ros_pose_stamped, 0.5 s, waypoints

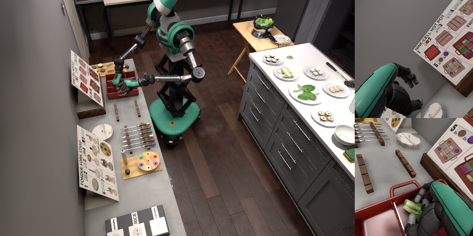R 496 118 53, -26 25 -93, 86 50 -10, 16, tips 17 25 106, 17 68 108, 6 44 64, -10 42 58, -22 41 52. L 541 348 233, 67 0 -74, -70 34 -63, 31, tips 15 -24 124, 23 -70 125, 6 -70 125, -10 -40 66, -22 -38 59. Base. Camera 767 1719 1435, -29 -61 -74, -90 43 0
right_pose: {position: {x: 0.4958, y: 0.1184, z: 0.0525}, orientation: {x: -0.497, y: -0.849, z: -0.042, w: 0.176}}
right_gripper: {position: 0.0162}
right_thumb: {thumb_x: 0.0170, thumb_y: 0.0251, thumb_z: 0.1062}
right_index: {index_x: 0.0170, index_y: 0.0682, index_z: 0.1084}
right_middle: {middle_x: 0.0062, middle_y: 0.0444, middle_z: 0.0643}
right_ring: {ring_x: -0.0104, ring_y: 0.0422, ring_z: 0.0576}
right_little: {little_x: -0.0217, little_y: 0.0411, little_z: 0.0522}
left_pose: {position: {x: 0.5413, y: 0.3479, z: 0.2334}, orientation: {x: -0.536, y: 0.764, z: -0.204, w: 0.295}}
left_gripper: {position: 0.0309}
left_thumb: {thumb_x: 0.0150, thumb_y: -0.0240, thumb_z: 0.1243}
left_index: {index_x: 0.0234, index_y: -0.0698, index_z: 0.1252}
left_middle: {middle_x: 0.0064, middle_y: -0.0700, middle_z: 0.1253}
left_ring: {ring_x: -0.0098, ring_y: -0.0404, ring_z: 0.0662}
left_little: {little_x: -0.0215, little_y: -0.0385, little_z: 0.0590}
base: {forward: 0.0000, left: 0.0000, turn_left: 0.000}

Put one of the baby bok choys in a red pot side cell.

right_pose: {position: {x: 0.4951, y: 0.1190, z: 0.0492}, orientation: {x: -0.497, y: -0.849, z: -0.043, w: 0.175}}
right_gripper: {position: 0.0216}
right_thumb: {thumb_x: 0.0170, thumb_y: 0.0210, thumb_z: 0.1074}
right_index: {index_x: 0.0170, index_y: 0.0720, index_z: 0.1076}
right_middle: {middle_x: 0.0062, middle_y: 0.0444, middle_z: 0.0642}
right_ring: {ring_x: -0.0093, ring_y: 0.0421, ring_z: 0.0576}
right_little: {little_x: -0.0212, little_y: 0.0406, little_z: 0.0523}
left_pose: {position: {x: 0.5410, y: 0.3478, z: 0.2336}, orientation: {x: -0.536, y: 0.764, z: -0.204, w: 0.295}}
left_gripper: {position: 0.0312}
left_thumb: {thumb_x: 0.0150, thumb_y: -0.0242, thumb_z: 0.1243}
left_index: {index_x: 0.0234, index_y: -0.0696, index_z: 0.1252}
left_middle: {middle_x: 0.0064, middle_y: -0.0693, middle_z: 0.1252}
left_ring: {ring_x: -0.0098, ring_y: -0.0405, ring_z: 0.0657}
left_little: {little_x: -0.0213, little_y: -0.0385, little_z: 0.0591}
